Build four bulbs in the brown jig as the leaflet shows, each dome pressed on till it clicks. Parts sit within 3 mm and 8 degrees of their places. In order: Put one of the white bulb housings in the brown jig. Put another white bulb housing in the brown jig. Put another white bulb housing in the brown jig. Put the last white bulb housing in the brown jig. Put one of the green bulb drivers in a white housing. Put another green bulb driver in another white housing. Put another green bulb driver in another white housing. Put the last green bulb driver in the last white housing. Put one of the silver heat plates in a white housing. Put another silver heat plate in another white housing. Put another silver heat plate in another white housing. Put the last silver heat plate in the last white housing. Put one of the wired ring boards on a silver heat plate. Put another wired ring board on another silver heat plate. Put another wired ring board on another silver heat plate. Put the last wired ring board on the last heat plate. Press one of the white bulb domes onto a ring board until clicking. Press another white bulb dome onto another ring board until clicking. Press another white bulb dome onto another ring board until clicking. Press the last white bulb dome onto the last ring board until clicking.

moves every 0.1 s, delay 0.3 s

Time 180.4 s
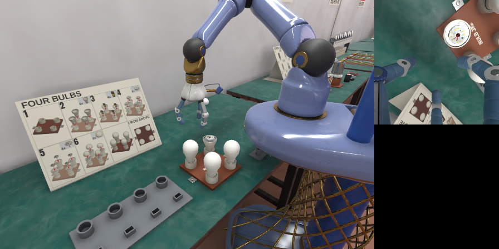C528 R509588425500600497455498411073t500455647i539522646m461522647e565483471

R534508540500499500500
R534508541501498500500
R534507541501498500500
R534507540501498499500
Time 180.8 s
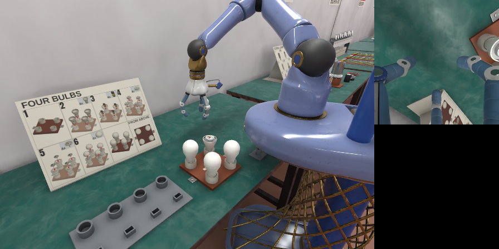C528 R513592448501600497458498409073t500455647i539522646m461522647e577487478

R533507540501498499500
R533507541
R534507540501499500500
R534507539501498500500
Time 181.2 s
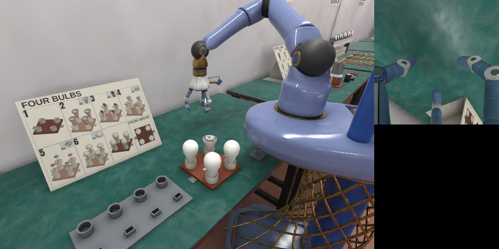C528 R516595472500600498461498408073t500455647i539522646m461522647e587493483

R534507539
R533507540501498499500
R533506540
R533506540501499500500
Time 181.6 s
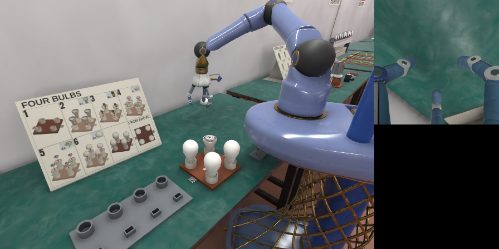C528 R520598495500600497463498407073t500455647i539522646m461522647e592501487

R533507540501498500500
R533507541
R533507541501499499500e487521512
R531508540501499499500e480519513
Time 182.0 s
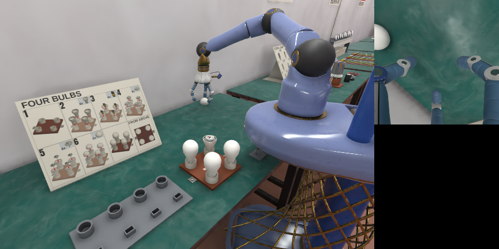C528 R524601518500600497465497406073t500455647i539522646m461522647e592510490

R528508537e479523512
R520509526502499499500e483520510
R510511515
R503507507
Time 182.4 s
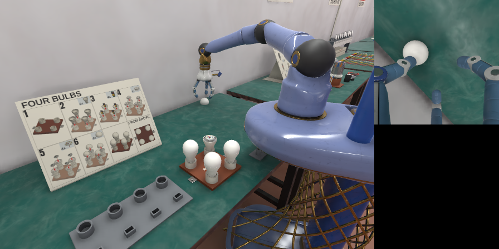C528 R527605541501600497467497406073t500455647i539522646m461522647e583521490

hold
hold
hold
hold
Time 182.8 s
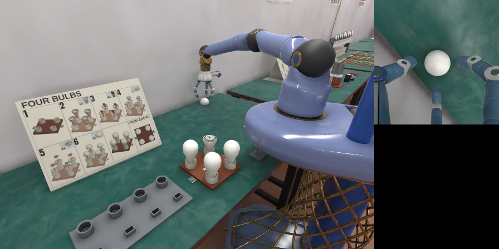C528 R528609548501600498468498405073t500455647i539522646m461522647e579525490

R499506500
R498512499e496504503
R498516499e493501503
R498518499e492502503
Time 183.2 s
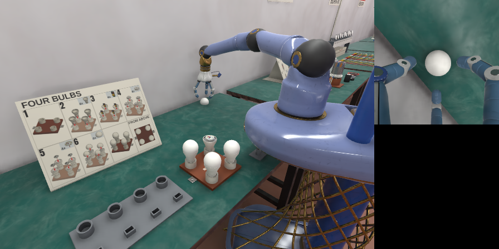C528 R528609548501600498468499405073t500455647i539522646m461522647e579526490

R499517499e492503503
R500514499e492501503
R500506500
hold
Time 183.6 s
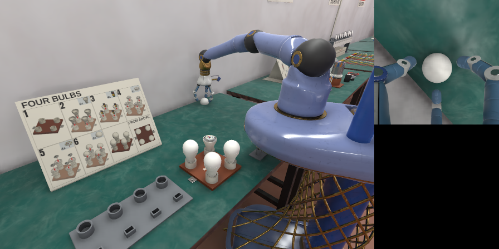C528 R527617547501600498468499405073t500455647i539522646m461522647e575527489

hold
R500500500
Rt500503500i498499500m503499500
Rt500509500i493496500m508496500
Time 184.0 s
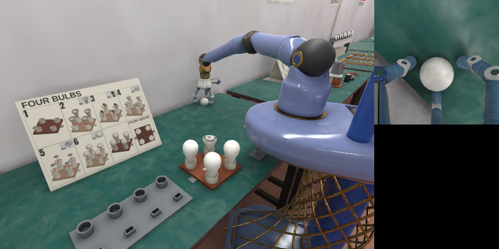C528 R527619547501600498468499405073t500455647i539522646m461522647e574527489

Rt500513500i490494500m511494500
Rt500513499i490494500m511494499
Rt500506500i490495500m506496500
Ri499500500m501499500
Rt500506498i494497498m507496498
Rt500512496i488493495m514492495
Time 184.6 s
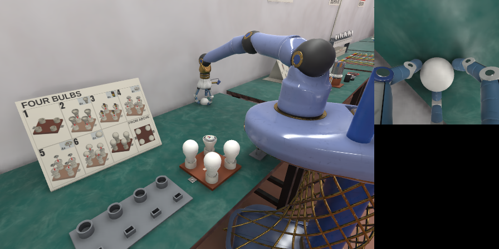C528 R527619547501600498468499405051t500468647i530517647m471517647e574527489

R499499499t500515494i483490493m518490492
R495495493m518490493
R490490486t500513496
R483488474i484490494
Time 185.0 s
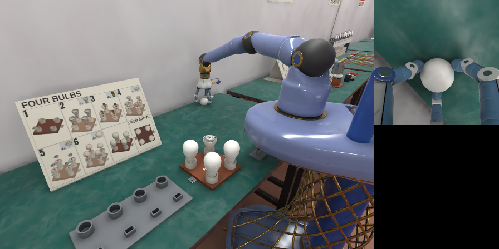C528 R527619547501600498468499405049t500469647i529517646m472516647e574526489

R476489463
R473490456
R472490454499500501500e510468487
R471490455e507473488
